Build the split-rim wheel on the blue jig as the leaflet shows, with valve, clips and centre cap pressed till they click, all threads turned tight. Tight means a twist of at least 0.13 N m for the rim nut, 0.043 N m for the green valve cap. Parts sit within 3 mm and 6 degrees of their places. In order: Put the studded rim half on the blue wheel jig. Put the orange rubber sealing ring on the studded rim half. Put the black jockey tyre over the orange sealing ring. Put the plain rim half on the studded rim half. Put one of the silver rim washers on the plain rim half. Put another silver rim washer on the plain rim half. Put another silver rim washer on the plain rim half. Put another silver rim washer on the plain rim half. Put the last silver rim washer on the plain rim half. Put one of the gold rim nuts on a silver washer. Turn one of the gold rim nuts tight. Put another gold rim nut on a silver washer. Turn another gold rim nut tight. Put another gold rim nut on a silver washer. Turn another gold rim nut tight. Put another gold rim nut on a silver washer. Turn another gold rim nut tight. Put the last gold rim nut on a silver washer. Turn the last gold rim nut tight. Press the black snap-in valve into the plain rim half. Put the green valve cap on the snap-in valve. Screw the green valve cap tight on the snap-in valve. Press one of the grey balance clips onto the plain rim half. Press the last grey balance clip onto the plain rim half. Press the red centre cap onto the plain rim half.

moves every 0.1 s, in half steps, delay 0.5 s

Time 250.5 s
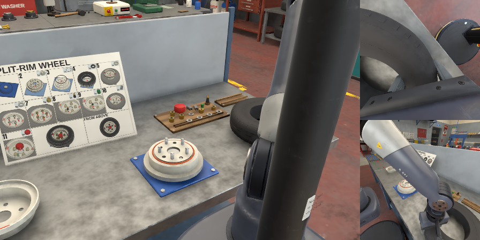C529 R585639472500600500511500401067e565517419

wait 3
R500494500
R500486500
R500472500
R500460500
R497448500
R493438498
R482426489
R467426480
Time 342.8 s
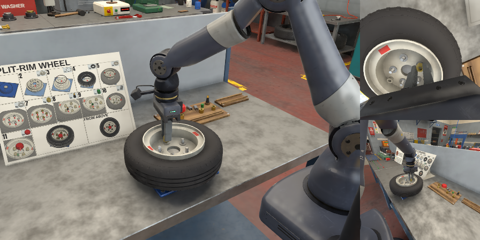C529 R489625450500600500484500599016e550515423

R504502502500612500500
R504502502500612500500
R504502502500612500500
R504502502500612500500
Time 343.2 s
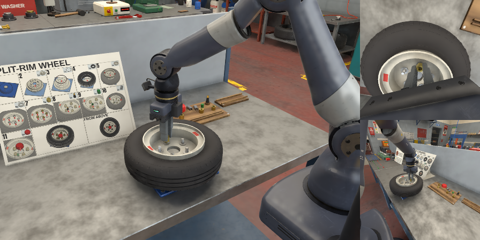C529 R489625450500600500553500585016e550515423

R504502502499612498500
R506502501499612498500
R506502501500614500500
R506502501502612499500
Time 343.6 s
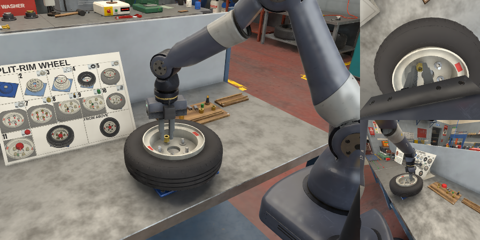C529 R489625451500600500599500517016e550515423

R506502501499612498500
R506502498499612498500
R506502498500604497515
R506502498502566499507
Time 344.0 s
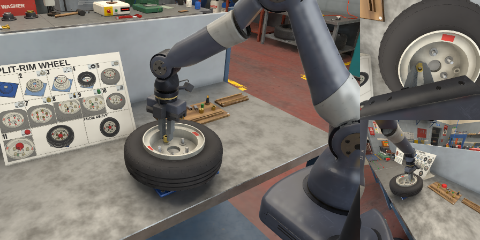C529 R489626451500600499578500438016e550515423

R506502498500524500500
hold
R501498502500492500500
R501498502500450500500
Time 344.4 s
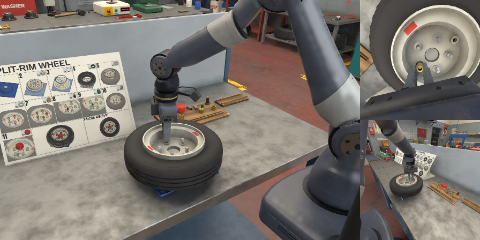C529 R489626451499600499507499400016e550515423

R501498502500406500500
R501498502500386500500
R501498502500382500500
R503498500500382500500
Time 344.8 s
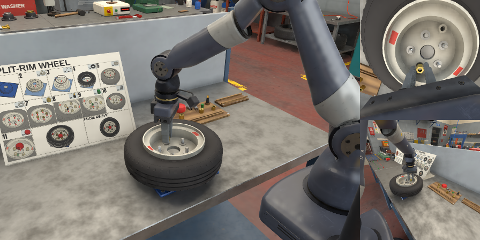C529 R490626450499600500478500403023e550515423

R503500500500382500500
R503498500500382500500
R503498500500380500500
R503498500500380500500
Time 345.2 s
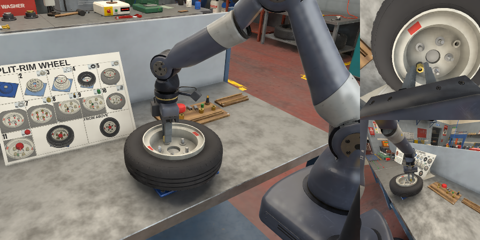C529 R489626451500600500536500407023e550515423

R503498500500380500500
R502498499500380500500
R502498499500382500500
R503498500500382500500
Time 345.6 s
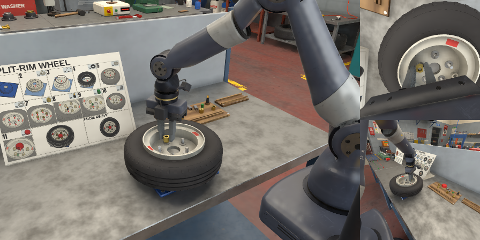C529 R489626451500600500595500469023e550515423

R501498502500380500500
R501498502500380500500
R501500502500380500500
R503498500500380500500
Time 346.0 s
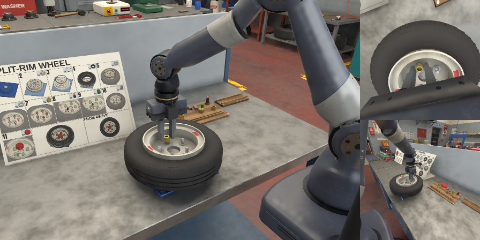C529 R489626451500600500583500556023e550515423

R503498500500382500500
R503498500500382500500
R503500500500380500500
R503500498500380500500
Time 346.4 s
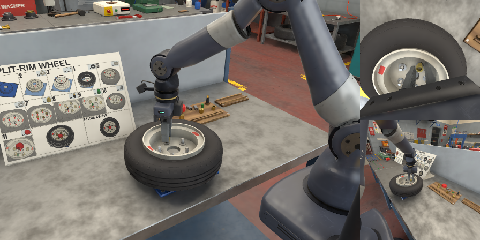C529 R489626450500600500509500600023e550515423

R503498498500380500500
R502498499500382500500
R500498500500388500488
R502498499500432500500
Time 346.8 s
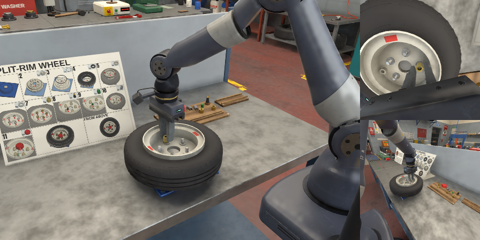C529 R489626450500600500420500560023e550515423

R503498500500476503500
hold
R503498500500500500500
R503498500500500500493
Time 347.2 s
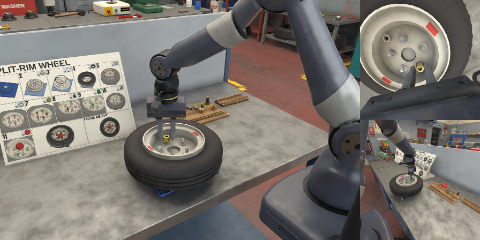C529 R489626450500600500401500486023e550515423

R503498500500500500500
hold
hold
R503498500500550500500
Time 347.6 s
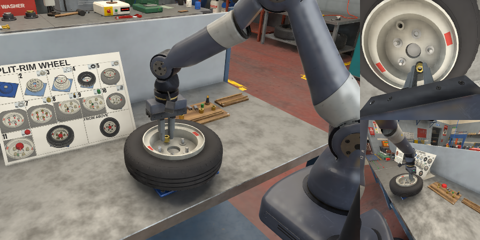C529 R489626450499600500410499456017e550515423

R503498500500600500500
R503498500500620500500
R503498500500620500500
R503498500500618500500
R503498500500618500500
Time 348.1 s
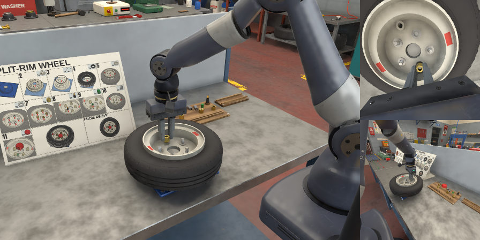C529 R489626450499600500408499460016e550515423

R503498500500620500500
R503498500500620500500
R503498500500618500500
R503498500500618500500
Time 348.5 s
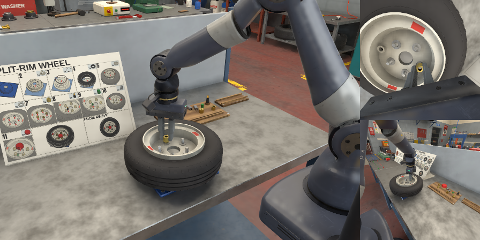C529 R489626450500600500406499535016e550515423

R503496500500620500500
R503496500500620500500
R503496500500620500500
R501496502500620500500
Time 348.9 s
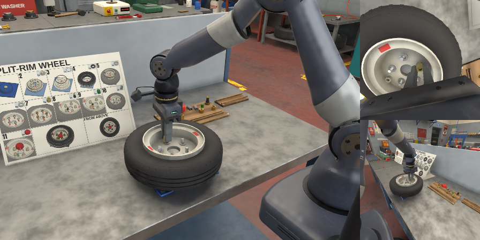C529 R489626450500600501470499595016e550515423

R501498502500620500500
R503498500500620500500
R503498500501618502500
R504498502501618502500
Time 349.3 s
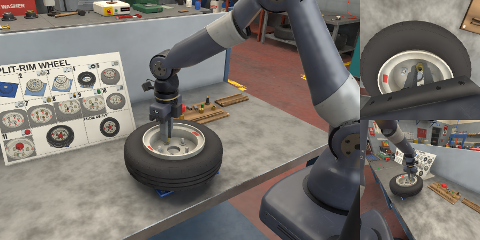C529 R489626450500600500555499584016e550515423

R503498500500620500500
R503498500500620500500
R503498500500620500500
R504498502500620500500
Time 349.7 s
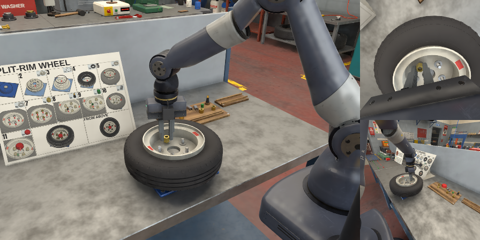C529 R489626451501600500600499508016e550515423

R506498501500620500500
R506498501500612500514
R504498499500568500507
R502498499500524500500
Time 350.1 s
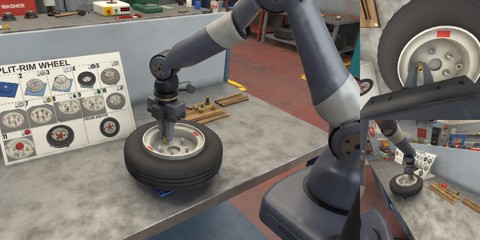C529 R489626451500600500569500427016e550515423

hold
R503498500500492500500
R503498500500448500500
R503498500500404500500
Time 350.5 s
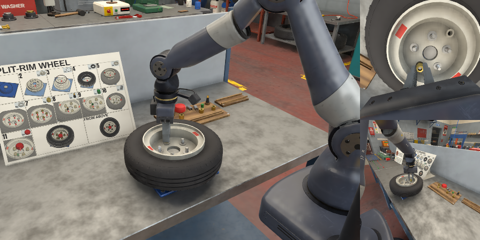C529 R490626451500600500488499401022e550515423

R503498500500384500500
R503498500500382500500
R501498502500382500500
R501498502500382500500
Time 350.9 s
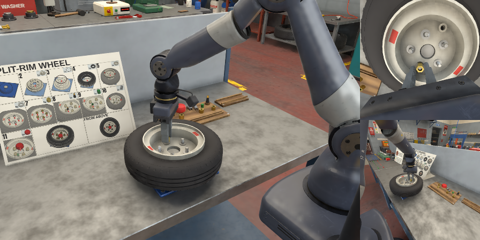C529 R490626451500600500484500401023e550515423

R503500500498380501500
R504500499498380501500
R504500499500380500500
R502498499500380500500
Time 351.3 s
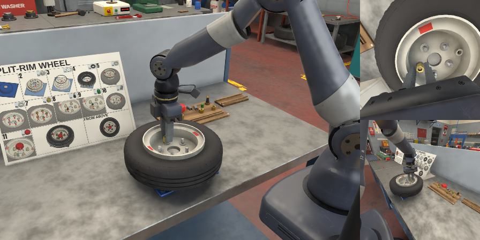C529 R489626451500600500556500417023e550515423

R502498499500380500500
R503500500500380500500
R503500500500382500500
R503498500500382500500
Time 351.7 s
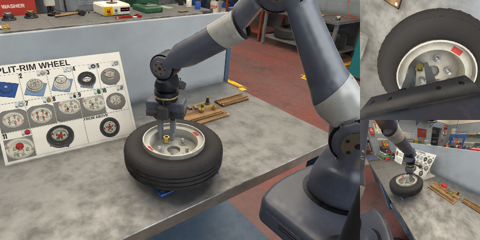C529 R489626451500600500600500502023e550515423

R503496500500380500500
R502496499500382500500
R502498499498382501500
R502500499498382501500
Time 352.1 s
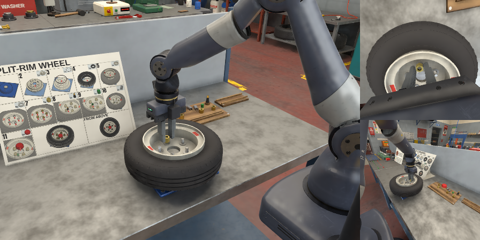C529 R489626450501600500568500573023e550515423

R503500500500382500500
R501498502501380502500
R501498502501380502500
R503498500500380500500
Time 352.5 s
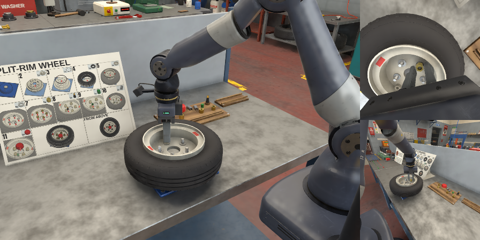C529 R489626450500600500486500599023e550515423

R503498500500382500500
R503498500500390500488
R503498500500432500500
R503500500500476500500
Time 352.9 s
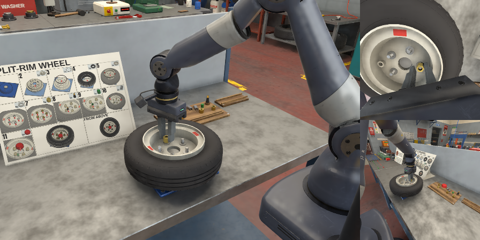C529 R489626450500600500414500551023e550515423

hold
R506500501500500500500
R506500501500500500493
hold
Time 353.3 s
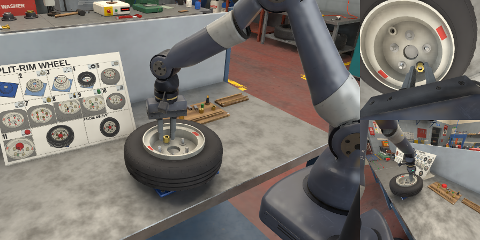C529 R490626450500600500406500466022e550515423

hold
R504500499500552500500
R504500499500602500500
R504500499500618500500
R504500499500620500500
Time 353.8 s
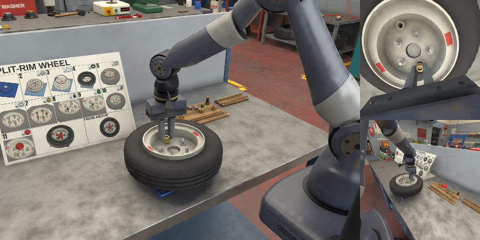C529 R489626450500600500410499456016e550515423

R504498499499620498500
R504498499499620498500
R503498500500620500500
R504498502500620500500
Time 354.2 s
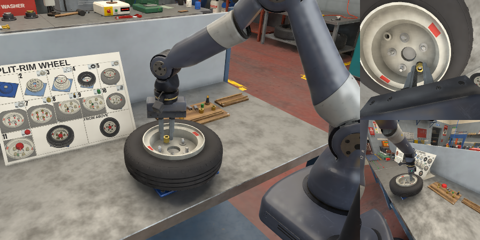C529 R489626450499600500400499502016e550515423

R504498502500620500500
R504500502500618500500
R504500502500618500500
R504498502500620500500
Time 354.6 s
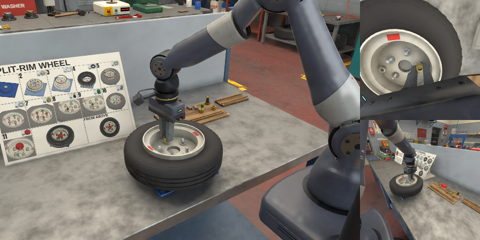C529 R489626450500600500439500579016e550515423

R503498500500618500500
R503500500500618500500
R503500500500620500500
R504500502500618500500
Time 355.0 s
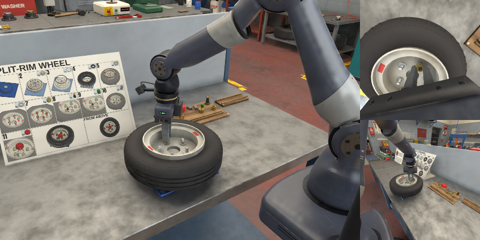C529 R489626450500600500525500597016e550515423

R504500502500620500500
R506500501500620500500
R506500501500620500500
R505500504500620500500
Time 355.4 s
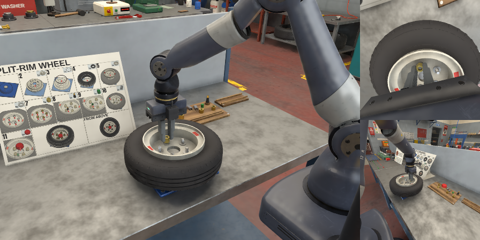C529 R489626450500600500591500541016e550515423

R505500504500620500500
R505500504500618500500
R504500502500620500500
R504500502500612500514
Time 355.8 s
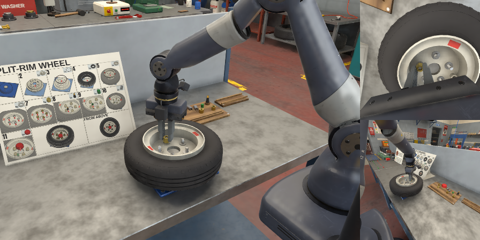C529 R489626451500600500589500454016e550515423

R506500501500570500507
hold
hold
R500498500500492500500
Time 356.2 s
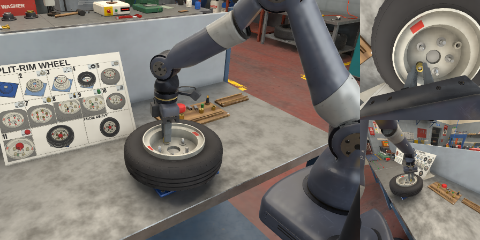C529 R489626451499600499508499400016e550515423

R500498500500450500500
R501498502500404500500
R503498500500386500500
R503498500500382500500
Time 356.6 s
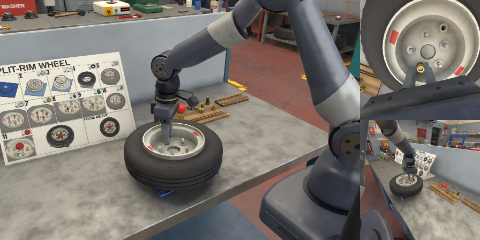C529 R490626451499600500477499403023e550515423

R503498500500380500500
R503498500500380500500
R503498500500382500500
R502498499500382500500
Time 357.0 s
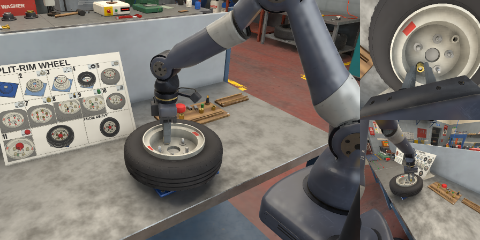C529 R489626451500600499524499403023e550515423

R503498498500380500500
R503500498500380500500
R503500500498380501500
R503500500498380501500
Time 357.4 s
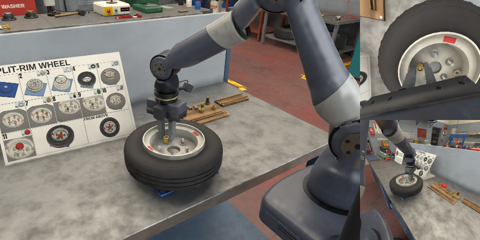C529 R489626451501600500591499459023e550515423

R503498500500382500500
R503498500500382500500
R503498500500380500500
R503498500500380500500
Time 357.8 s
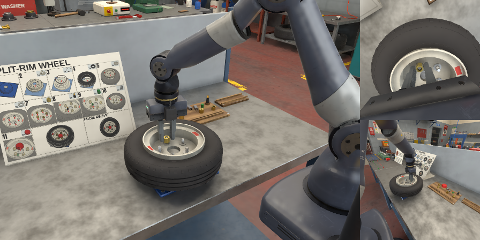C529 R489626450501600500589499546023e550515423

R502498499501380502500
R500498500501380502500
R501498502500382500500
R503500500500382500500
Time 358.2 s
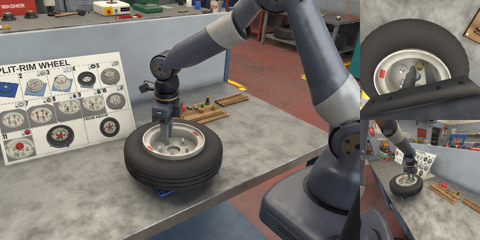C529 R489626450500600500520500598023e550515423

R503500500500380500500
R502498499500380500500
R503498500500382500500
R503498500500388500488
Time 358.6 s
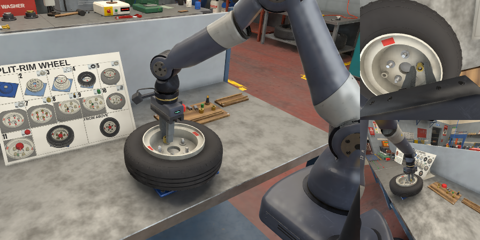C529 R489626450500600500428500569023e550515423

R503498500500432500500
R504500499500476500500
hold
hold
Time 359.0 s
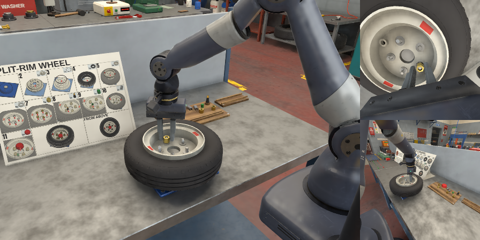C529 R489626450500600500400500497023e550515423

R506500501500500500493
hold
hold
R504500499500552500500
